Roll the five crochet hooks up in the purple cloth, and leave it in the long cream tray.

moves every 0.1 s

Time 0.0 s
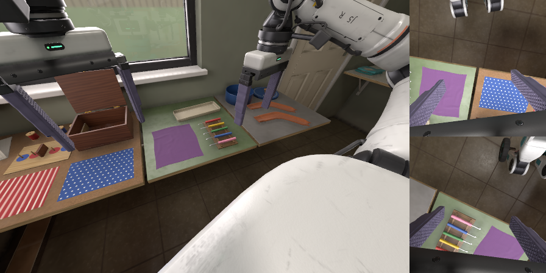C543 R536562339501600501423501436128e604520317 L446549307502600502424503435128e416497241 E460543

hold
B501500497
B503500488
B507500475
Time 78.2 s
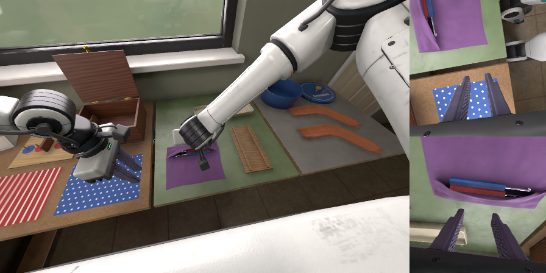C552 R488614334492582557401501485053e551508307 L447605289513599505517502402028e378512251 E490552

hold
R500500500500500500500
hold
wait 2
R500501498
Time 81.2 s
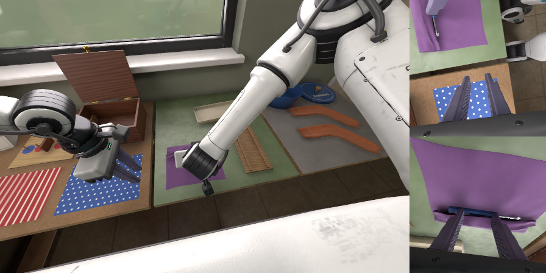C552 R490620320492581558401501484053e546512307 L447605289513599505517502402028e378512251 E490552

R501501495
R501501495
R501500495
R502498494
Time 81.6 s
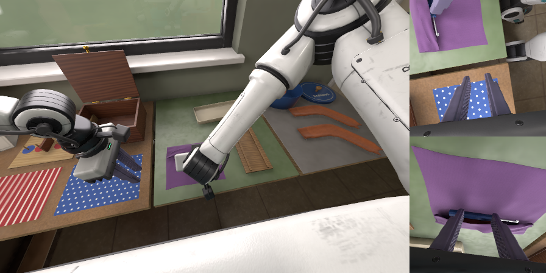C552 R491621317492581558401501484053e545513307 L447605289513599505517502402028e378512251 E490552

R502495493
R503492492
R504489492
R503491493
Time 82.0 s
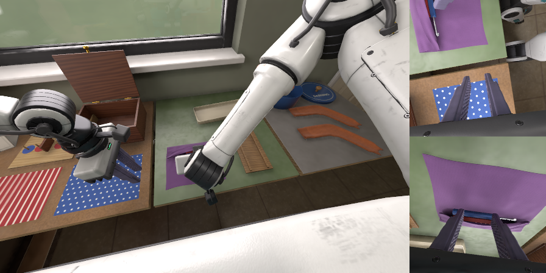C552 R492617314492581558401501484053e546510307 L447605289513599505517502402028e378512251 E490552

R501493495
R501496498
hold
hold
hold
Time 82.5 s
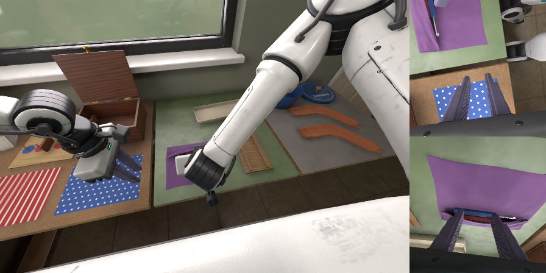C552 R493615313492581558401501484053e546509306 L447605289513599505517502402028e378512251 E490552

R499498502500500500497
R498495504500500500491
R497492507
R496490510500500500486
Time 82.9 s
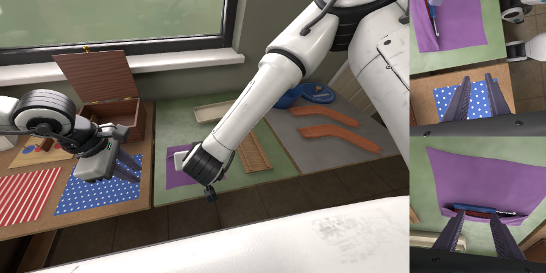C552 R492613315492581558401501484040e547507306 L447605289513599505517502402028e378512251 E490552

R496491512
R496494512e504493498
R497498512e502496499
R497500513500500500495
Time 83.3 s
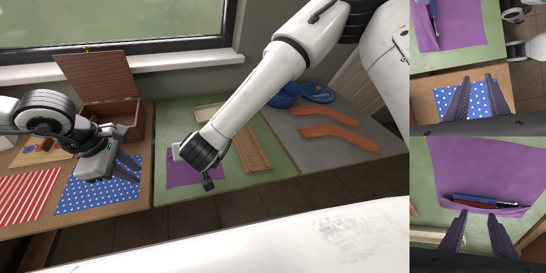C552 R490611321492581558401501484035e549505305 L447605289513599505517502402028e378512251 E490552

R498502515
R498503515
R498504512
R499504508
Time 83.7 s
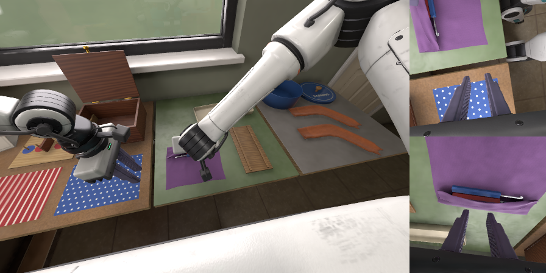C552 R489612326492582557401501484034e550506306 L447605289513599505517502402028e378512251 E490552

R499504505
R499505503
R500507501
R500507501
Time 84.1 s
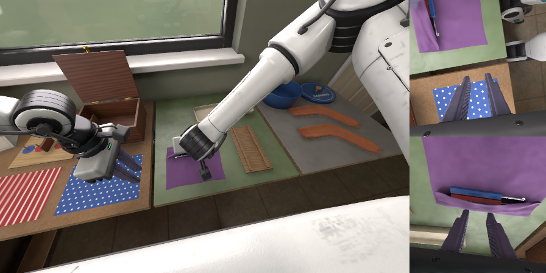C552 R489615328492581557401501484034e550508307 L447605289513599505517502402028e378512251 E490552

R500505501
R500504500
hold
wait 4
R500501501
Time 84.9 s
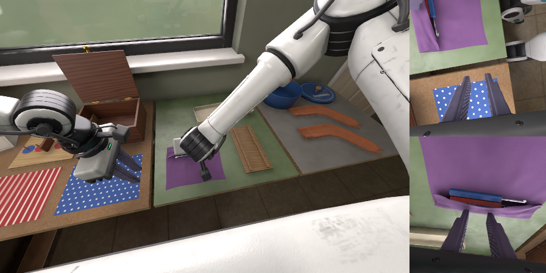C552 R489616328492581557401501484034e549509307 L447605289513599505517502402028e378512252 E490552

hold
hold
R500501501500500500497
R500501501500500500496
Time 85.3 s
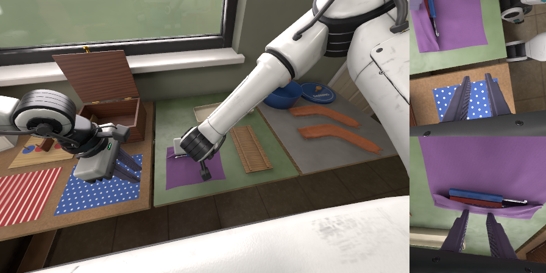C552 R489617328492581557401501484034e549510307 L447605289513599505517502402028e378512252 E490552

R500501500500500500509
R499501500
hold
R500501501500500500497
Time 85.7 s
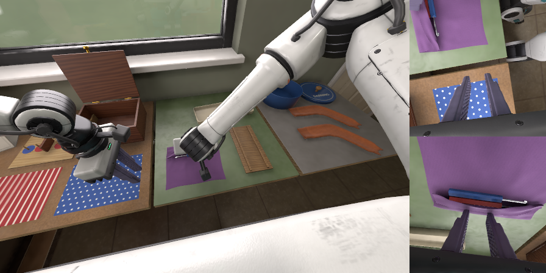C552 R489617328492581558401501484033e549510307 L447605289513599505517502402028e378512252 E490552

hold
R500501501
hold
R500501500
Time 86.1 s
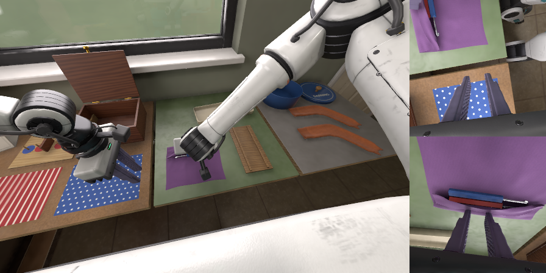C552 R489617329492581558401501484027e549510307 L447605289513599505517502402028e378512251 E490552

R500501500
R500501501500500500497
hold
R500501500
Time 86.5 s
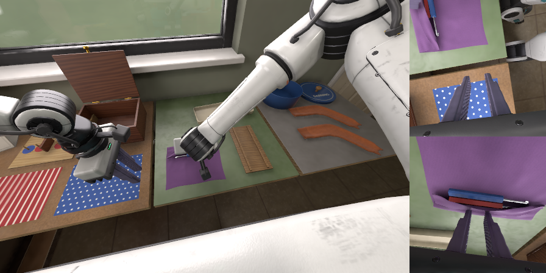C552 R489618329492581558401501484024e549511307 L447605289513599505517502402028e378512251 E490552

R500501500
R499501501500500500495
R499501501
hold
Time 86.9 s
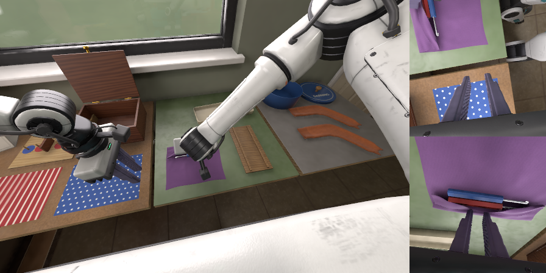C552 R489618329492581557401501484019e549511307 L447605289513599505517502402028e378512251 E490552

R500501500
R500501501500500500496
R500501501
R500501501
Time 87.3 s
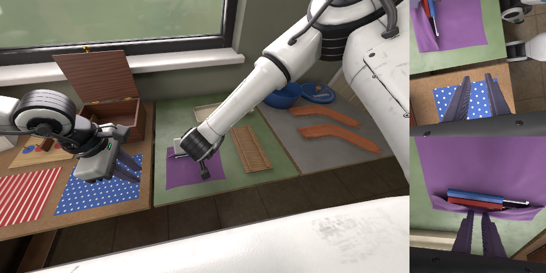C552 R489619329492581557401501484015e549511308 L447605289513599505517502402028e378512252 E490552

hold
R500501501500500500496
hold
hold
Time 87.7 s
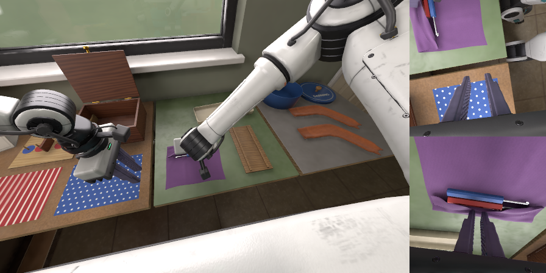C552 R489619330492581557401501484012e549512308 L447605289513599505517502402028e378512252 E490552

R500501501
R500501501500500500497
R500501500500500500497
hold
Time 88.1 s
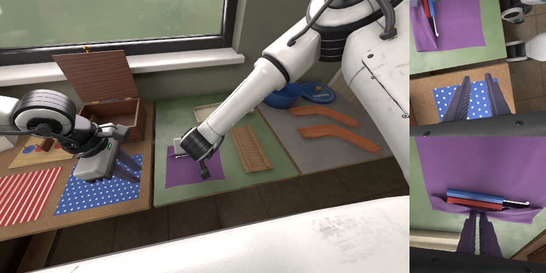C552 R489619330492581557401501484007e549512308 L447605289513599505517502402028e378512252 E490552

hold
R500501501500500500497
hold
R500500500500500500507
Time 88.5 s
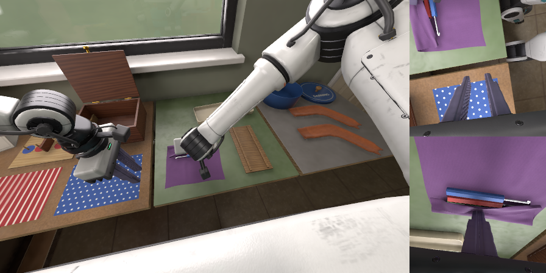C552 R489619330492581557401501484000e549512308 L447605289513599505517502402028e378512252 E490552

R500500500
hold
R500501501
hold
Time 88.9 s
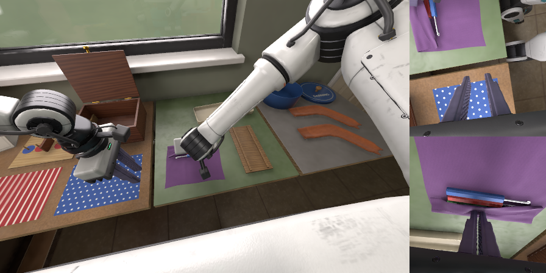C552 R489619330492581557401501484004e549512308 L447605289513599505517502402028e378512252 E490552

hold
R500501501500500500495
hold
hold
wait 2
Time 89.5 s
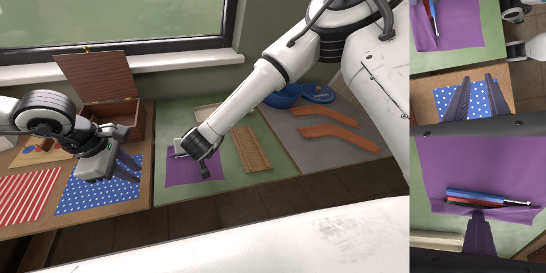C552 R489619330492581557401501484000e549512308 L447605289513599505517502402028e378512252 E490552

hold
hold
hold
R500501500
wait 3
R500501501
hold
hold
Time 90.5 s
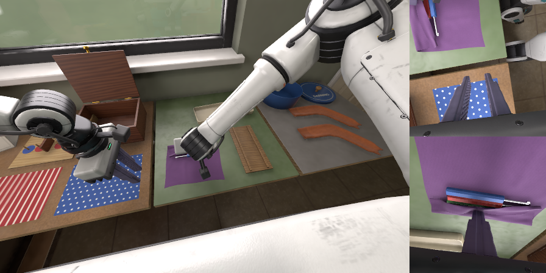C552 R488620330492581557401501484000e549512308 L447605289513599505517502402028e378512252 E490552

hold
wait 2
R501497499
R502493497
R501489497
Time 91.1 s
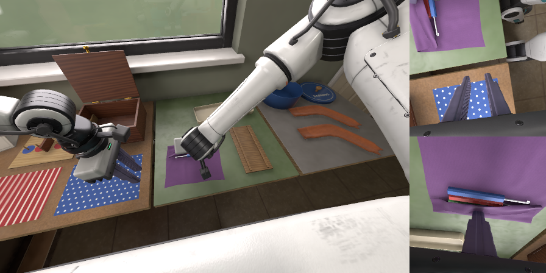C552 R489618330492581557401501484000e550511307 L447605289513599505517502402028e378512251 E490552

R501488496
R502490496499501501500
R504492498498504501514 L501500501
R505494499497507502507
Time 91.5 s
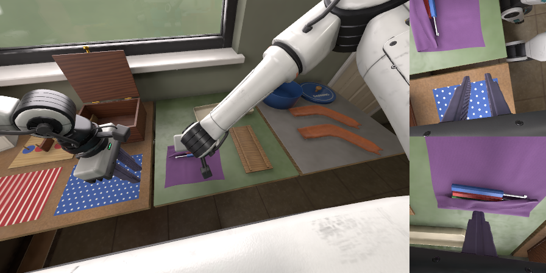C552 R490614328493582556401500487000e552508307 L447605289513599505517502402028e378512252 E490552

R507494500496510503509 L501500501
R509495501495512503500 L500500501
R509496501494513504511 L500500501
R509497501494514505500 L500500501
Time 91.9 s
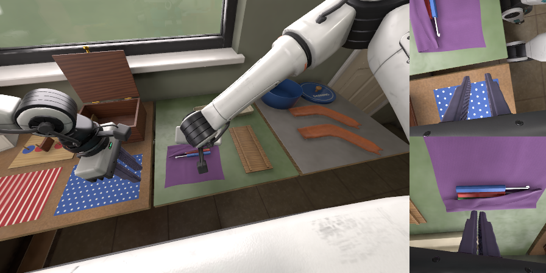C552 R494611329497586551400494505008e556507307 L447605290513599505517502402028e379512252 E490552

R509497501494515504506 L501500502
R508498501494515504500 L502501503
R506499501494514504500 L502501503
R507501501494513504500 L503501505
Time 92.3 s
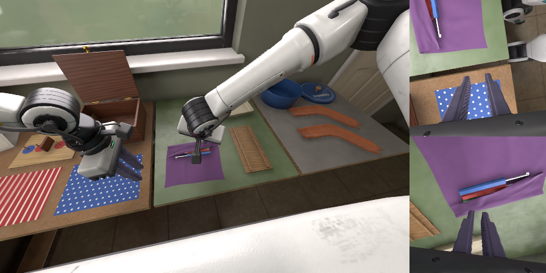C552 R497610330502590543405489528014e561508307 L448605291513599505517502402028e379512253 E490552

R506501500494513504504 L504501508
R506501500494514504500e507501500 L505502510
R506501500494514504500 L506502511500500501500
R506501501494515505500 L507503513
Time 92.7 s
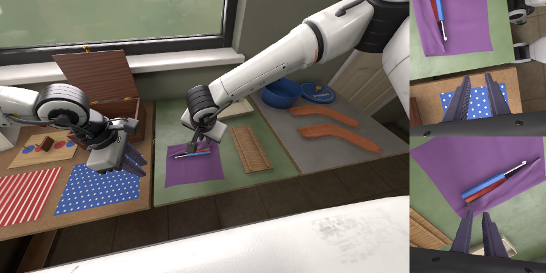C552 R500610330504594533414487548018e565509308 L450606295513599505517502402028e382512258 E490552

R506502501493515505503 L508503515
R506502500493515505500 L509504515
R505501500493516505500 L509504515500500501500
R505501500493516505500 L509504516
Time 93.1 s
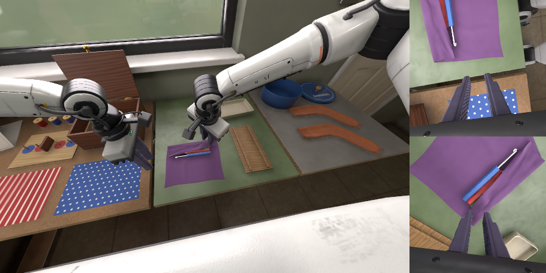C552 R502611330504597523427487567021e570512308 L453607301512599504517502402028e388512264 E490552

R505502500493516505503 L510503517
R504501500493516505500 L510503516
R504501500493515504500 L510504515
R504501501494514504500 L510503515500500501500e514499513
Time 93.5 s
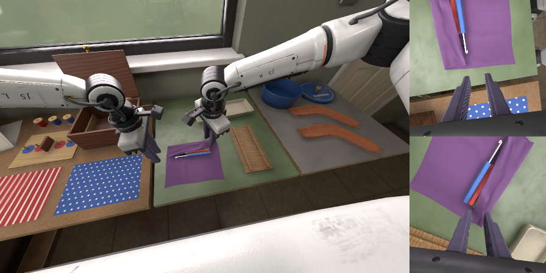C552 R505611331500599511449491586024e575515308 L458609309511599504517502402028e393514270 E490552

R504501501494514504500 L509503515e514499512
R503501500495513504500 L508504514
R503501499495512504503 L508504513
R502500500495510504500 L507502512
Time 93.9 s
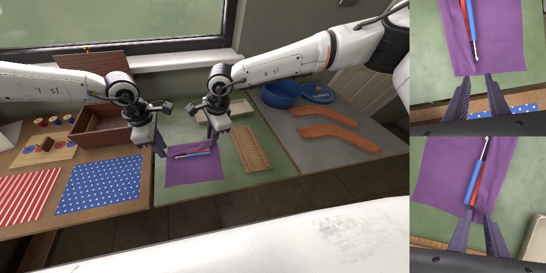C552 R507612331496600503468496595024e579517308 L462611315510599503517502402028e399515275 E490552

R502501501496509503500 L506502511
R502501500497508502500 L505502509
R502500500497506502500 L504502507
R501500500498504502500 L503501505500500501500
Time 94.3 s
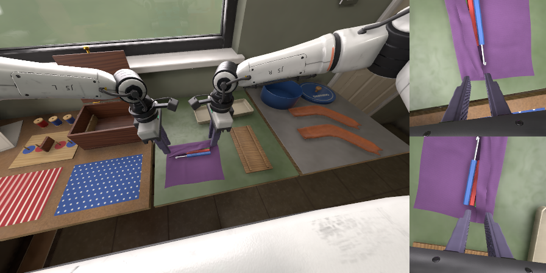C552 R508613331492600498480501598027e582519308 L464612319510599504517502402028e402517278 E490552

R500500500499503501500 L502501504
R500500500500501500504
R500500500500500500500
hold
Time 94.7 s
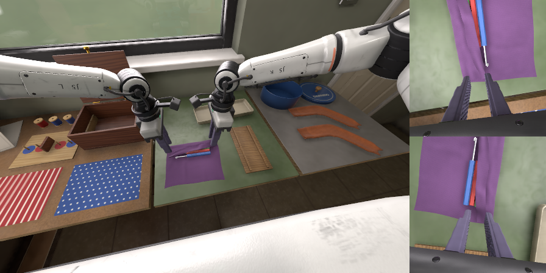C552 R508613331491600497482501598027e582519307 L465612320509600503517502402028e404517279 E490552

hold
R500500500500500500497
hold
hold
hold
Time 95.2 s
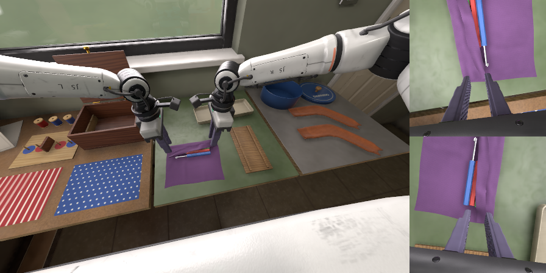C552 R508613331490599497483501598028e582519307 L465612320509599504517502402028e403517279 E490552

hold
hold
R501504503 L501503499500500500505
R501508505500500500504 L501507497500499500504
R502511506 L502511496
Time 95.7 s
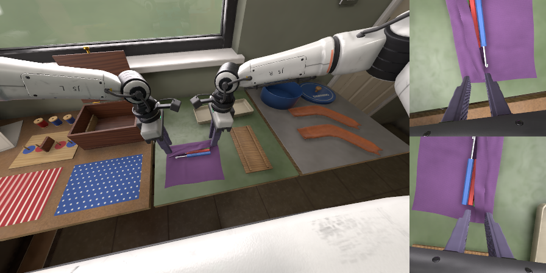C552 R508614333490599497483501598028e582520308 L465614319509599504518502402032e404517279 E490552

R502511505 L502512497
R501510503 L501511498
R500509501 L500509500
R500509500e496501501 L500509500
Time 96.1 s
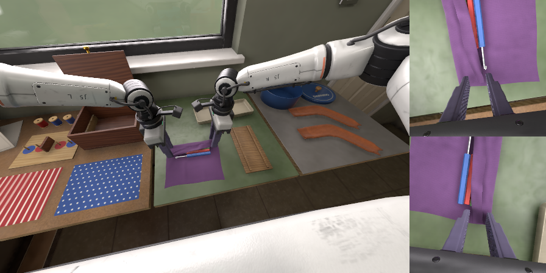C552 R509619334491599497483501598032e581523308 L466618319509599504518502402032e404520280 E490552

R500509500 L500509500
R500507500 L500508500
R500506500 L500507500
R501505500 L500505500
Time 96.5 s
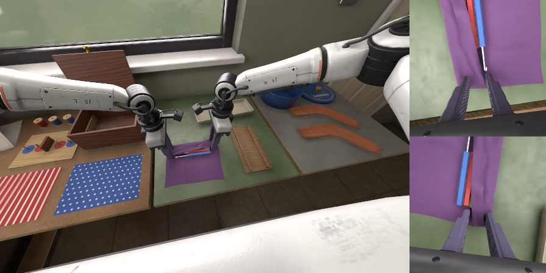C552 R509621334490599497483501598032e580523309 L466622319509599504518502402032e405521280 E490552

R501506499 L500503501
hold
hold
hold
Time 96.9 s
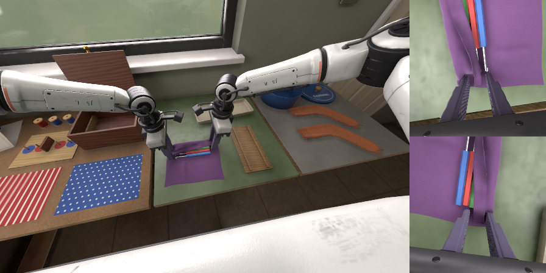C552 R509623334490599497483501598032e581524309 L466623319509599504518502402032e405522281 E490552

L500500500
hold
hold
R500500500500500500497 L500500500501500500497
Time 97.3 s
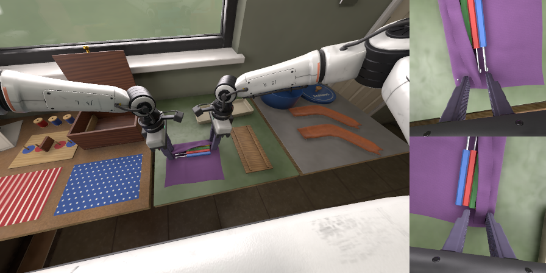C552 R509623334490599497483501598032e580524309 L466622319509599504518502402032e405522281 E490552

hold
R499499500500500499491 L500500500500500500490
L500500501
R500500501500500500486 L499500501500500499484
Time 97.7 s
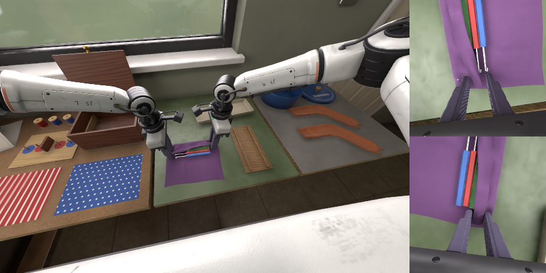C552 R509623334491600497483501598023e580524309 L466622319509599504518503402032e405522280 E490552

R500500502 L499501501
hold
hold
R500500500500500500492 L500500500500500500492
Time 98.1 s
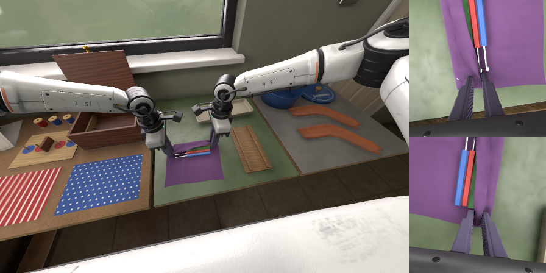C552 R509623334491600497483501598016e580524309 L466623319510599504518503402016e404522280 E490552

L499500500500500500492
R500500501 L499500501500500500503
hold
hold
